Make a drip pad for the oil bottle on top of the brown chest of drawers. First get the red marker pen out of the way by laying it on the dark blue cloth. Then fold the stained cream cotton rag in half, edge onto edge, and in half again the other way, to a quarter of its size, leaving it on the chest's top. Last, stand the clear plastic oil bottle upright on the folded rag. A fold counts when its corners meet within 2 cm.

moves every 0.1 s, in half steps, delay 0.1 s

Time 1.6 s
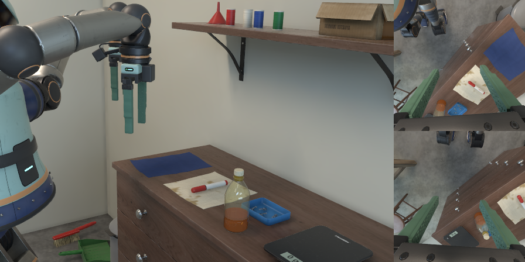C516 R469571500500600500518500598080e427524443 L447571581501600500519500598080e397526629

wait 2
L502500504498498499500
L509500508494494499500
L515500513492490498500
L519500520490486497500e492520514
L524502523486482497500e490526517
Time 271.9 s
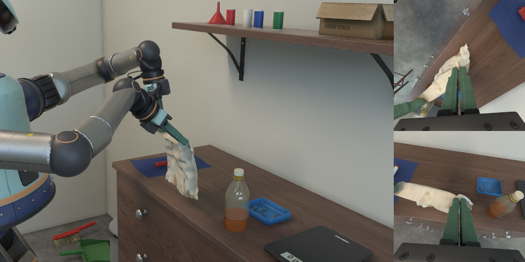C516 R496594549559566545561500421003e443573455 L480596578521598496521500598003e425559635

hold
hold
hold
hold
hold
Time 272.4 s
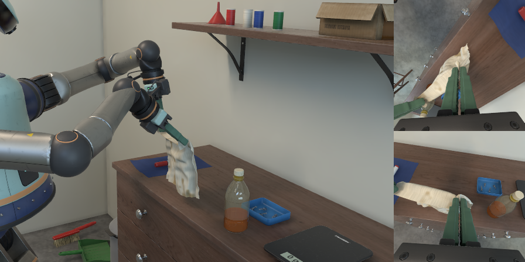C516 R496594549559566545561500421003e443573455 L480595578521598496521500598003e425559635

hold
hold
hold
hold
hold
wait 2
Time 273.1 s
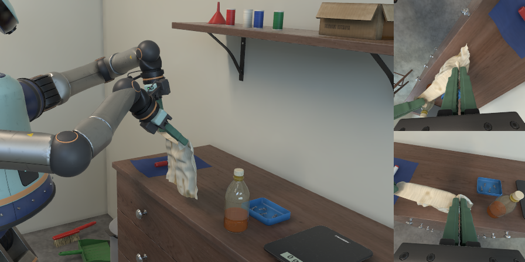C516 R496594549559566545561500421003e443573455 L480595578521598496521500598003e425559635

hold
hold
hold
hold
hold
hold
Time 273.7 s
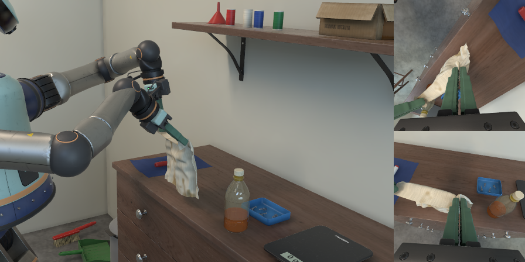C516 R496594549559566545561500421003e443573455 L480595578521598496521500598003e425559635

hold
hold
hold
hold
hold
R491500492499502502500 L490502494
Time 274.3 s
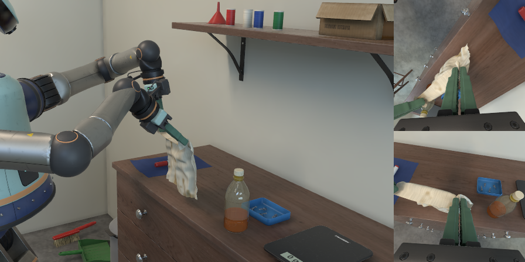C516 R496594549559566545561500421003e443573455 L480595578521598496521500598003e425559635

R480502486 L480502486499498502500
R475504484499502502500 L471502482
R471506482496502502500 L468504480500498500500
R471508482495502504500 L466506479500498500500
R473510483 L468508480499498502500
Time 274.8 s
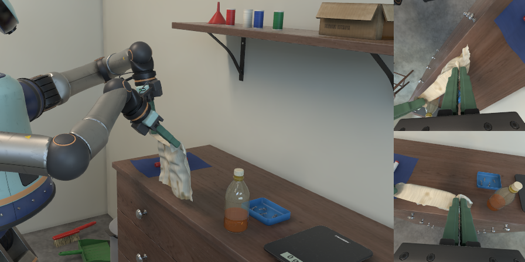C516 R490595544559568543559499420003e443573451 L472597573521598496519500598003e424559635

R480516486498502503500 L478516485501498503500
R490524494 L488524493
R502528504 L501526503
R511526509 L511526509
R518522513500498500500 L518526513500498500500
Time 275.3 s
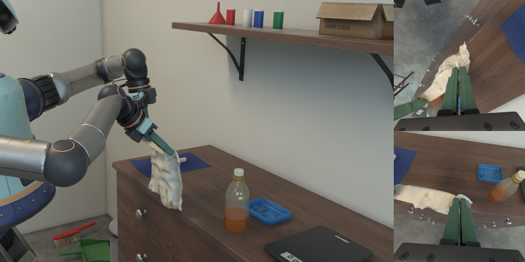C516 R488601544558570542559500419003e442576450 L470603572520598496518500598003e424561635

R522522515501498498500 L521522516
R523520516 L522520517500498500500
R525518516501498498500 L522518517
R525518516 L522518517500498500500
R525518516501498498500 L524520518
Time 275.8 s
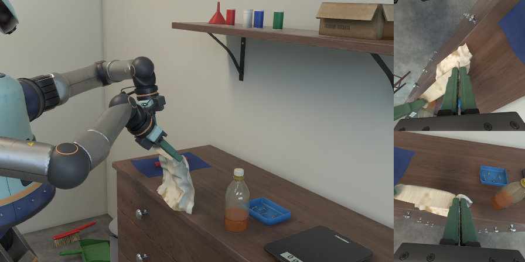C516 R495607548558569543560500420003e442579454 L476608577520598496517500599003e423563636

R524518518 L524520518
R525518516502500497500 L526518519
R525518516 L524518518
R525518516504500498500 L524518518
R525518516502500497500 L524518518
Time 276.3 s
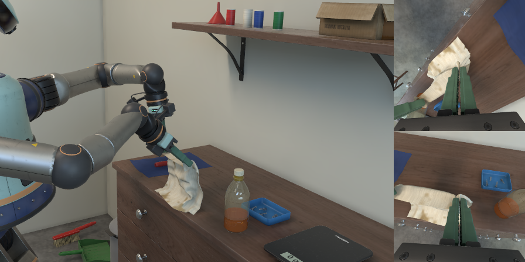C516 R501612552559568544560500420003e442581459 L482613581519598496517500599003e423564636

R525518516502500497500 L524518518
R525518516503500495500 L524520518
R523518516503500495500 L524520518
R522518515503500495500 L522518517
R522518515503500495500 L521518516
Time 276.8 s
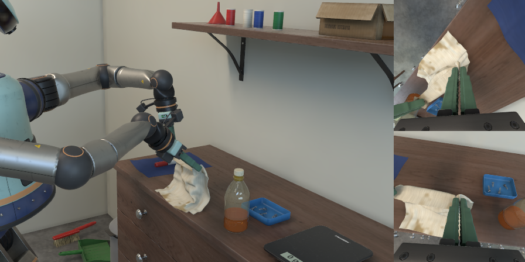C516 R507617557561564546560500420003e441584464 L489618586519598496517500599003e424565636

R520518514505500496500 L519520515501498498500
R519520511506500494500 L518520513
R519520511504500493500 L518520513
R517520510503500495500 L518520513
R516520509503500495500 L515520513
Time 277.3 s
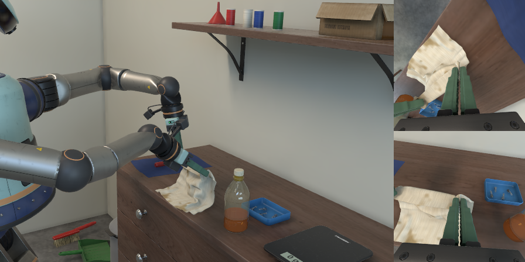C516 R513623561564559549560500420003e439588470 L495624590520598497516500599003e425566635

R516518509503500495500 L515518511
R516516509503500495500 L515518511
R512514507503500495500 L512516511
R507508504 L508508507
hold
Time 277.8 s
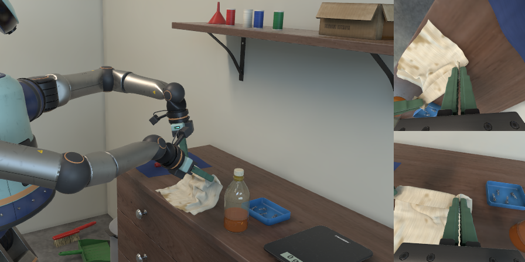C516 R517627563567555551560500420003e438590473 L498628592520598496516500599003e427567634

hold
hold
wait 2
R496490495499500502500 L493490496
R491476492498500503500 L489476491
R485466489498500503500 L484466488
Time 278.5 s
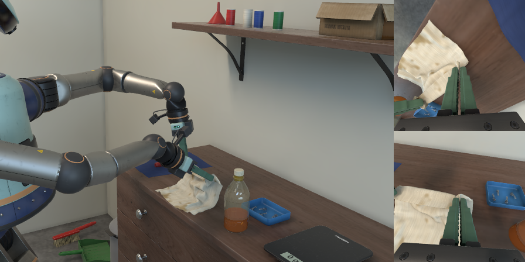C516 R516625563566556550560500420003e438590473 L498627592520598497516500599003e426567634

R485460487497500505500 L480460486e492486502
R481454485497500505500 L479452484
R478448483494498506500 L476446482
R476446482494498506500 L474446481
R474448481494500506500 L472446480500498500500
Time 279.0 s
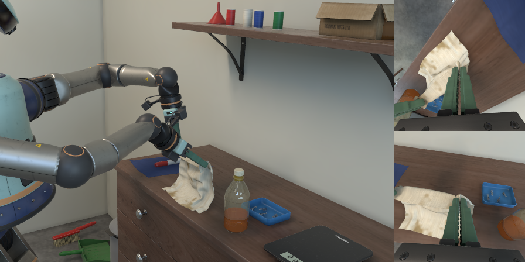C516 R510611558563561549561500421003e441582465 L491612587521598497516500599003e425564635

R472452477496500507500 L467450477
R466456474496498507500 L464456475
R463466472494498506500 L459466470
R459476470494500506500 L457474466
R457480466497500505500 L453480465
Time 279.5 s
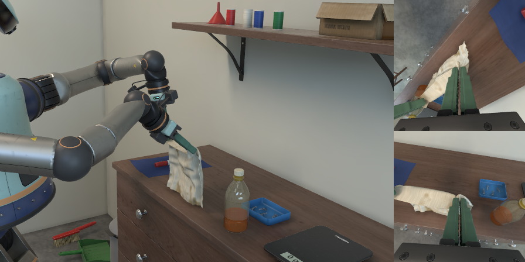C516 R501601552559566547562500421003e442577459 L482602580521598497515500599003e424562635

R455484466497500505500 L455484466499498502500
R452488466495498504500 L452488466
R452490466495498504500 L452488466
R454488467497500505500 L453486465502500501500
R456490468497500505500 L453488465e511482493
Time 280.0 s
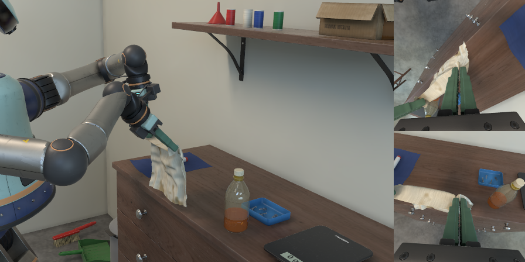C516 R487596542556570545562500422003e442575447 L468598570521598497514500599003e426559634

R459498470495498504500 L458498469e507480492
R464508475495498504500e496496475 L464508475499498502500e507488492
R476520482e496502479 L474520481e506502497
R484532488498500503500 L482530487
R490538494498500503500 L490536494
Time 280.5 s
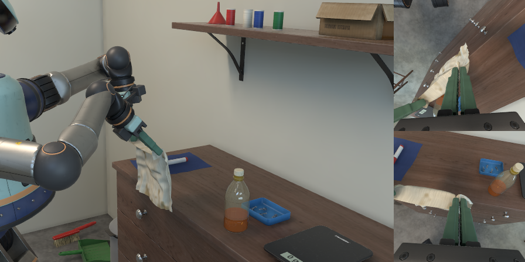C516 R479599536554572543563500422003e441574441 L460600564521598497513500599003e428557633

R496538495498500503500 L495538497
R497538498 L497538498
R497536498499500502500 L497536498
R497530498 L498530499
R497524498 L498524499
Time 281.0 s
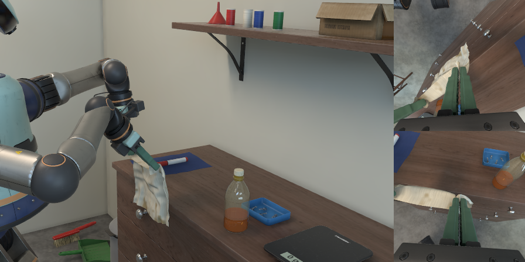C516 R478609535552574542563500422003e440579440 L458610562520598497513500599003e428560633

R498514499
R500504500
L500500500
hold
hold
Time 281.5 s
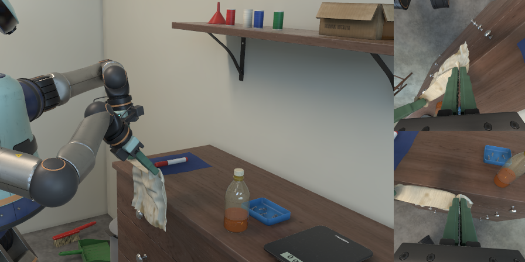C516 R478611535552574542563500422003e440581439 L458612562521598497513501599003e427561633

hold
hold
hold
hold
hold
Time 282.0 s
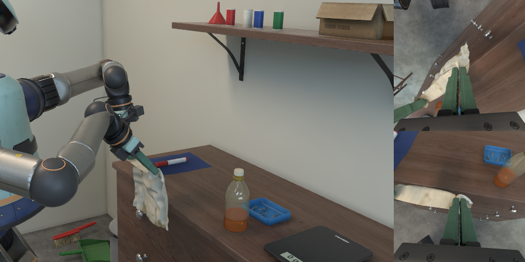C516 R478611535552574542563500422003e440581439 L458612562521598497513501599003e427561633

R503514502 L502514504503500499500
R507528504 L506526506
R509536505497498501500 L509536508
R510540506 L513540510
R515542511500500500500 L515542513
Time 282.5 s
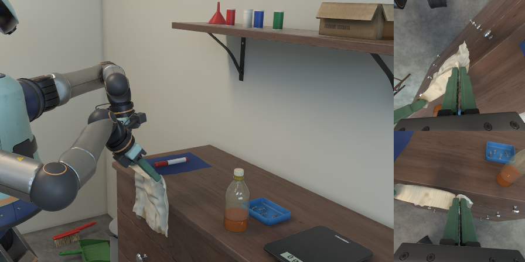C516 R479617536551575542563500423003e440584440 L460619563521598498513499599003e427563634

R522538515501500498500 L522538517
R527530517502500497500 L527530522
R532524520503500495500 L532524525
R535518524503500495500 L535520527
R536516525503500495500 L535516527
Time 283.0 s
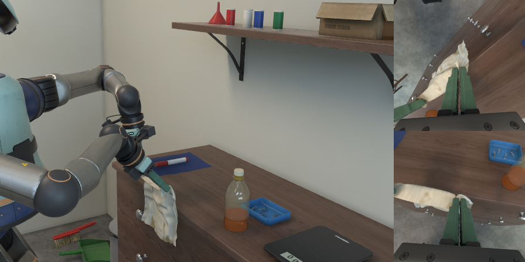C516 R486626540553573543563500423003e439589444 L467627569521598497513500599003e425566635

R538512526505500496500 L537512528
R538510526505500496500 L535510527
R535508524503500495500 L533508528501498498500
R531508522504500493500 L532508525
R531506522504500493500 L530506524
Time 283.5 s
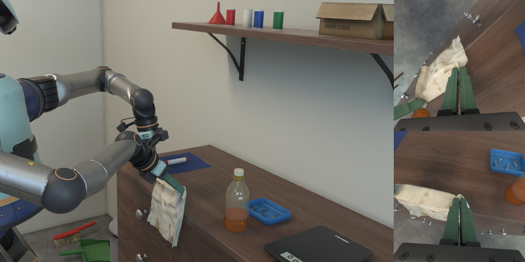C516 R497630548556569546563500423003e439591453 L477631577521598498512500599003e423567636

R532504520504500493500 L530506524
R531504522505500496500 L530506524
R532504520505500496500 L531506522
R532504520504500493500 L531504522
R532506520504500493500 L530504524
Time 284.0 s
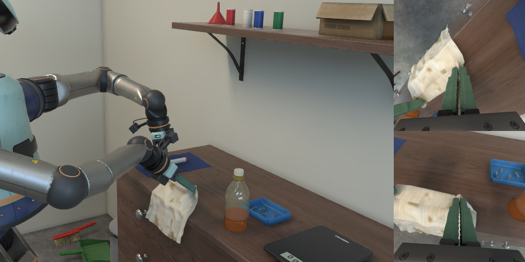C516 R505631555560564549564500423003e439592461 L486632583521598498513499599003e424568636

R529506518506500494500 L527506522e505494496
R525506516506500494500 L524508518
R524506514503502495500 L522508517
R523508516503502495500 L522510517
R522508515504500493500 L521508516
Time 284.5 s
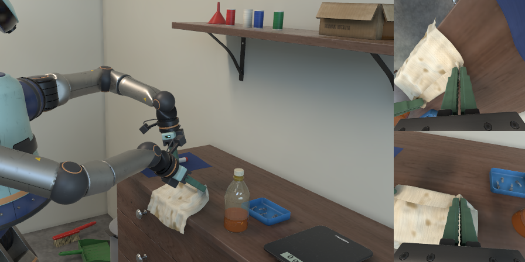C516 R512633560563559551563500422003e438593468 L493634588521598498513499599003e425567635

R517506510503500495500 L518506513
R511502504 L509502508
R504500500 L502500504
hold
hold
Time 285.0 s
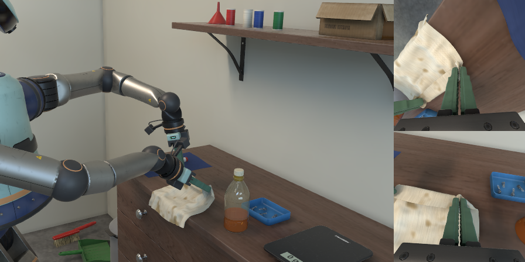C516 R514634561564557552563500423003e437593471 L495635590521598498513499599003e426567635

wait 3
R506494501501500498500 L507496504500502500500
R511488504 L512492507500504500500
R513486505501502498500 L517492507500506500500
R514486503502502497500 L517492507499506502500
R514488503 L517492507499506502500
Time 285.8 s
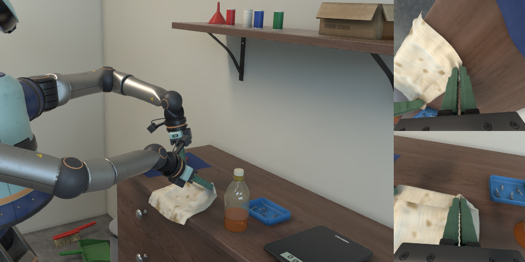C516 R517632562565555552563500422003e437592473 L498634591521598497516500599003e427567634

R511488504501500498500 L515492506500506500500
R506492501
R503498499
hold
hold
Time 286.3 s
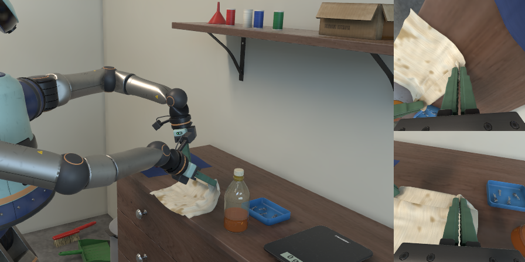C516 R519630563566554553563500422003e437591474 L500632592520598496519500598003e428567633

R500504500 L508504507500506500500
R501508498 L516508509500512500500
R501514498 L514514508500512500500
R499520497 L507518504500508500500
R496522495 L498520499
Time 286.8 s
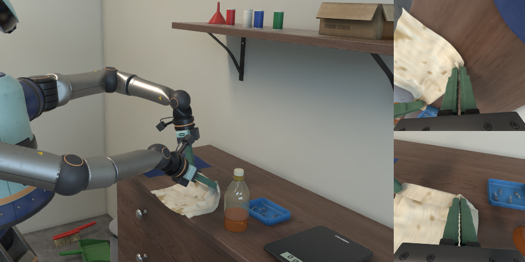C516 R519632563566554553563500422003e437592475 L503635593520598494526500597003e429567633

R494524494499502502500 L491520495
R492520491498502503500 L484516491
R488514489497502505500 L481512489
R485508487494502506500 L480508486
R483504486493502508500 L480504486502500501500
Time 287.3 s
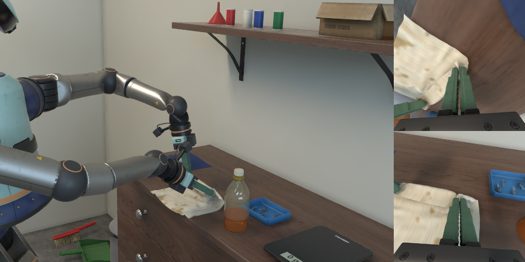C516 R516637561564557550562500421003e436594472 L499639590520598494527500596003e428568633

R481502485493502508500 L478502485
R483502486494502506500 L477500484
R485502487494502506500 L478500485
R486502488496502507500 L482502487
R492500493498502503500 L490502494
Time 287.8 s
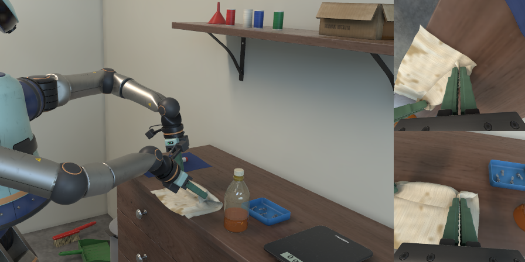C516 R511638557562563546560500420003e437594469 L494639586520598494527500596003e427569634

R497500498
hold
hold
hold
R496500495499500502500 L491500495500498500500
R492502491497498505500 L484500488500494500500
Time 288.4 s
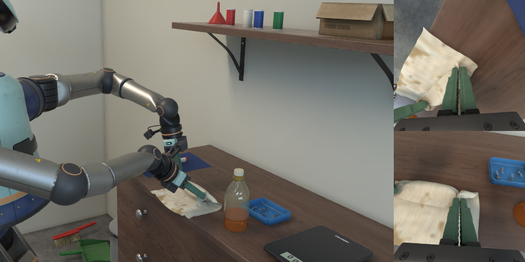C516 R510638557561564546560500420003e437594468 L493639586520598494527500596003e426569635

R488502489495498504500 L478500485502494501500
R488502489495500504500 L478502485502494501500
R487502490495500504500 L478502485500494500500
R487502490494498506500 L478502485500492500500
R488502489496498507500 L480502486500492500500
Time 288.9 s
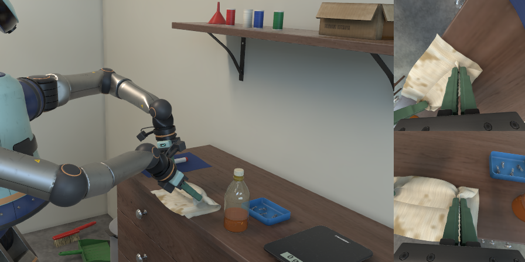C516 R507638554559568544560500420003e438594465 L488640582520598495522500598003e426569635

R488502489497498505500 L481502485500494500500
R487504490495498504500 L480502486502496501500
R487504490494498506500 L482502487502496501500
R488504489496498507500 L484504488500494500500
R488502489495500504500 L482502487500494500500
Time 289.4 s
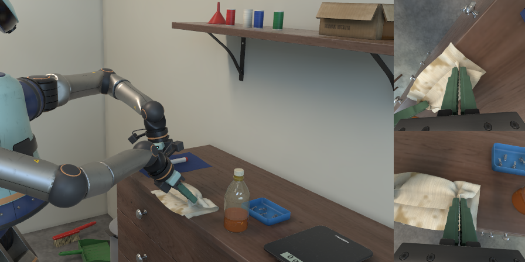C516 R504639552554573542562500421003e438593463 L483640578521598497516499599003e426569635

R487502490495500504500e507490492 L484502488
R489502491495498504500e506492494 L485502489500496500500e504494498
R495502493497498505500e502496497 L491502492
R499500497499500502500e500498500 L497500498
Re500498500
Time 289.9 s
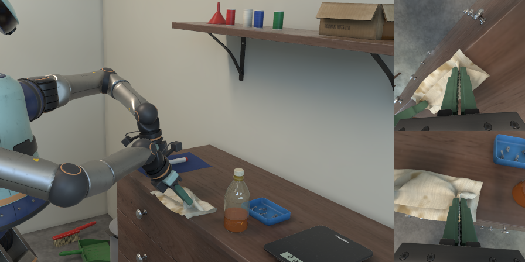C516 R501640549550577540563500422003e439592461 L479641575522598498512500599003e426568635

hold
R500500500
hold
R500508500 L499506502501500503500
R498516499 L501514503
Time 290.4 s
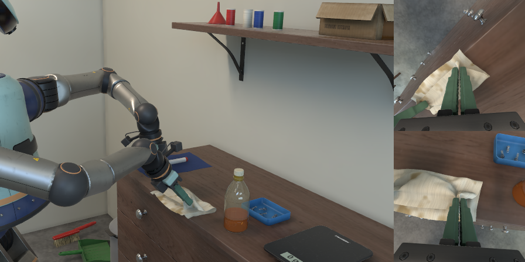C516 R501640549550577540562500422003e439591461 L479641575521598498512500599003e426568635

R498518499 L501518503
R499518497 L501516503
hold
R501504498 L500504500
hold
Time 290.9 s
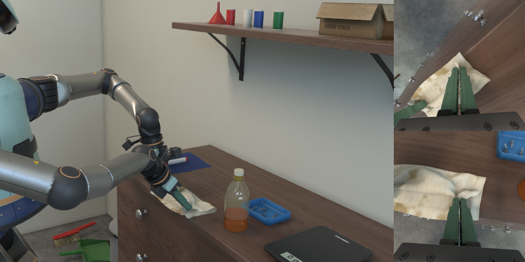C516 R501644549550577540562500422003e439593461 L479644576520598498512500599003e427569634

hold
R500502500
hold
R501502498 L499502502
R501502498
hold
hold
L500502500
R501504498
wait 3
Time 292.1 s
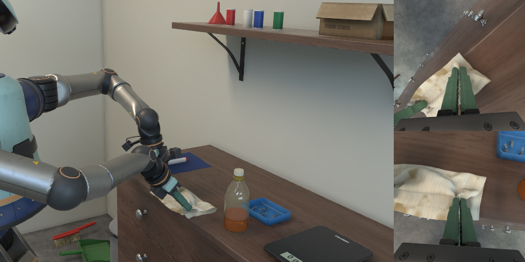C516 R501644549550576540563500422003e438594461 L479645576520598498512500599003e427569634

L500502500
hold
hold
L499502502
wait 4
R503504502 L503504502
R505504503 L504504505
R510504506 L509502508
R513504510 L515504511
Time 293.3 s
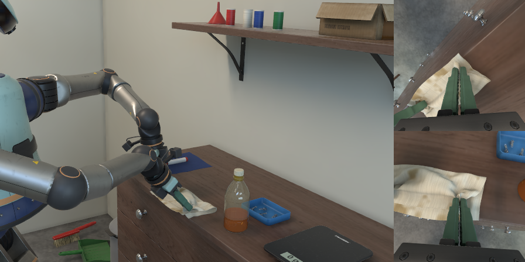C516 R501644549550576540563500422003e438593462 L480645576520598498512500599003e427569634

R515504511 L516504512
R516504509 L514502512
R516504509 L515504511
R512504507 L513504510
R509504505 L509504508
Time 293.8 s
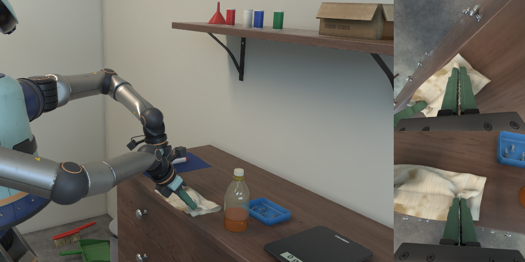C516 R504644552550577540563500422003e438593466 L483645579520598498512500599003e427569634

R507504504 L506504506
hold
hold
hold
R502498501 L501496503
R502492501 L501490503
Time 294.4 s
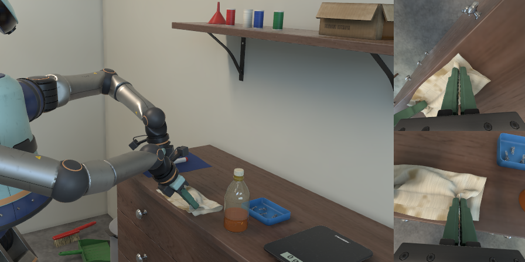C516 R505644553550576540563500422003e438592468 L484645579520598498512500599003e427569634

R498492496 L499492497
R492496493 L492498493
R496504495 L493504496
R498508499 L497506501
R500508500 L499508502
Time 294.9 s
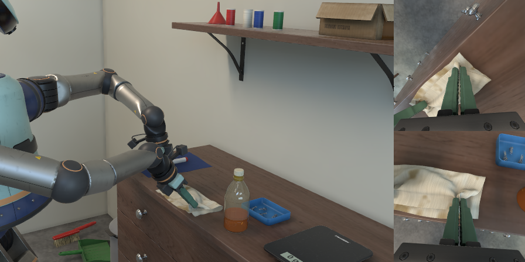C516 R505644552550577540562500422003e438592466 L483644579520598498512500599003e427569634

L500506500
hold
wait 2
R503502495500500500512 L499502502500500500511
R506502494
R506502494 L498502503
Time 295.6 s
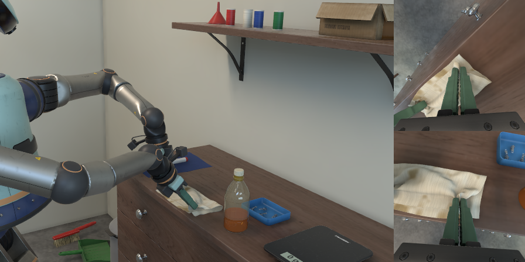C516 R505644551550576540563500422008e438593466 L483645579520598498512500599008e426569634

hold
L500502500
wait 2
R501504498500500500511 L500502500499500502511
R502504497
R503504495 L499502502500500500500
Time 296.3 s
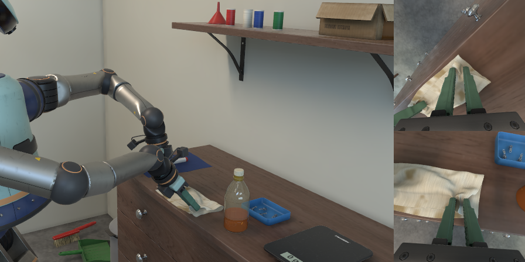C516 R505644551550576540563500422016e438593466 L483645579520598498512500599017e426569635

R502504497
hold
hold
hold
R503504495497500501515 L501502503500500500511
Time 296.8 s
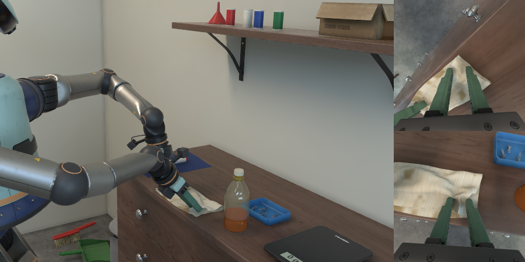C516 R506644550550576541563500422025e438593465 L482645579520598498512500599025e426569635

R507504492
R507504492 L499502502
R503504495 L499502502
hold
hold
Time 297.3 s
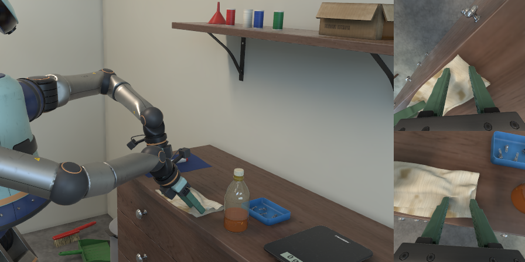C516 R507644549550576540563499422040e438592465 L482645580520598498512500599036e425569635

R501504498
hold
L499500502500500500505
L497484501
L496468500500496500500
L498464499499482502500
L504470500498466503500
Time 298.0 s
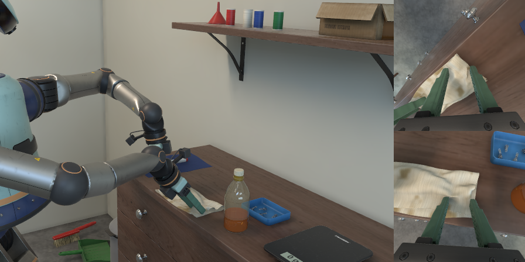C516 R507644548550577540563500422040e439592464 L481640580520598499506500600041e424569636

L509476500499454506500
L509484500499444506500
L511488501499440506500
L511488501499442506500e522490485
L513488501499440506500e525488484
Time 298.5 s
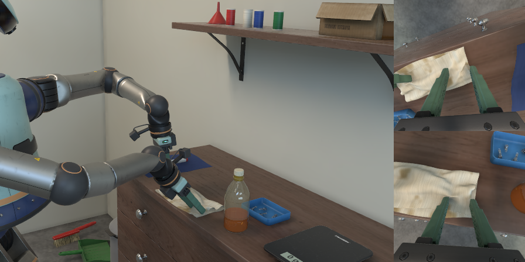C516 R507644549550577540563499422040e439592464 L484635581514599505456501590041e430567632

L513490501499440506500e522490485
L514492499497442505500
L514492499495440504500
L514492499495440504500
L514494499496442502500
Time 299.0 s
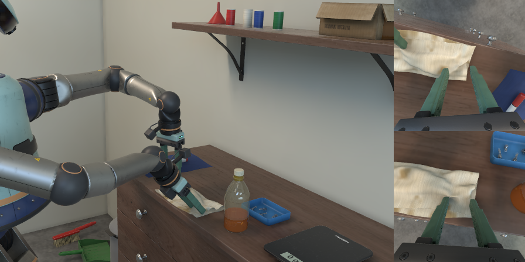C516 R507644548550577540563499422040e439592464 L488632581505600507415500552041e436565628

L514496499495440502500
L515496497495440502500
L515496497495442502500
L518498496495440502500
L519498495495440502500
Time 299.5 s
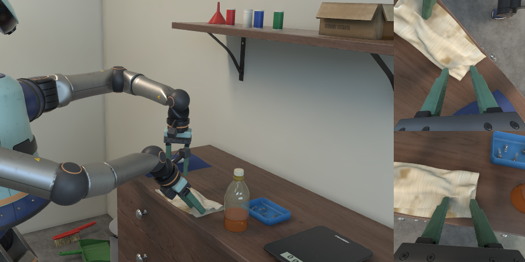C516 R507644548550577540563499422040e439592464 L491631580501600504400501504041e438566627

L520498493496440500500
L518500492497442501500e510492490
L519500490497440501500
L522500489500440500500
L522500489500440500500
